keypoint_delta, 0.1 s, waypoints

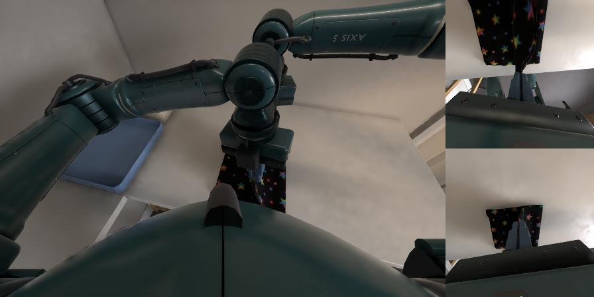R 108 312 333, 10 99 0, 99 -10 -1, 2. L 70 311 178, 15 99 -8, 88 -17 -45, 2. Base. Head 0 52. Camera 1250, 0 78 62, 100 0 0

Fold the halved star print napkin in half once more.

R488506503512498498503498496 L483508502519496499510500500 B500501500 E501499
